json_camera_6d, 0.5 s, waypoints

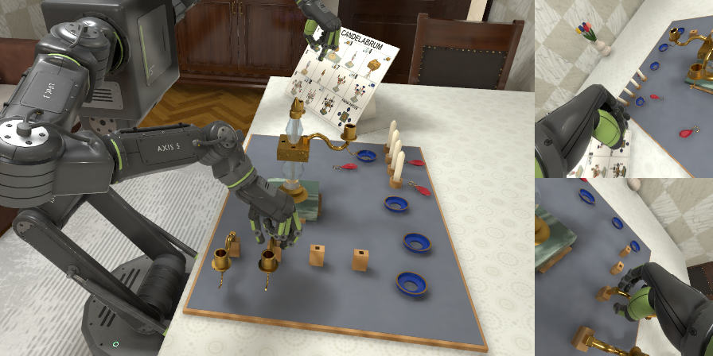R 10 117 805, -3 89 46, 99 9 -11, 29, tips 15 25 125, 24 69 126, 6 69 125, -10 40 65, -21 39 57. L 142 -324 1117, -1 84 54, -84 -31 45, 0, tips 21 -44 80, 17 -48 124, 6 -43 74, -10 -40 66, -22 -39 60. Base. Camera 616, 1 -84 -54
{"right": {"position": [0.010, 0.117, 0.805], "rotation": [0.139, -0.449, 0.883, 0.990, 0.087, -0.111], "gripper": 0.029, "thumb": [0.015, 0.025, 0.125], "index": [0.024, 0.069, 0.126], "middle": [0.006, 0.069, 0.125], "ring": [-0.010, 0.040, 0.065], "little": [-0.021, 0.039, 0.057]}, "left": {"position": [0.142, -0.324, 1.117], "rotation": [-0.545, 0.449, -0.708, -0.838, -0.306, 0.451], "gripper": 0.000, "thumb": [0.021, -0.044, 0.080], "index": [0.017, -0.048, 0.124], "middle": [0.006, -0.043, 0.074], "ring": [-0.010, -0.040, 0.066], "little": [-0.022, -0.039, 0.060]}, "base": [0.000, 0.000, 0.000]}

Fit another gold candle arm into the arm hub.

{"right": {"position": [0.011, 0.091, 0.781], "rotation": [0.011, -0.469, 0.883, 1.000, 0.012, -0.007], "gripper": 0.032, "thumb": [0.015, 0.024, 0.125], "index": [0.024, 0.070, 0.126], "middle": [0.006, 0.070, 0.125], "ring": [-0.010, 0.040, 0.065], "little": [-0.021, 0.039, 0.060]}, "left": {"position": [0.142, -0.324, 1.117], "rotation": [-0.545, 0.449, -0.708, -0.838, -0.306, 0.451], "gripper": 0.000, "thumb": [0.022, -0.045, 0.081], "index": [0.017, -0.048, 0.124], "middle": [0.006, -0.043, 0.074], "ring": [-0.010, -0.040, 0.066], "little": [-0.022, -0.039, 0.060]}, "base": [0.000, 0.000, 0.000]}
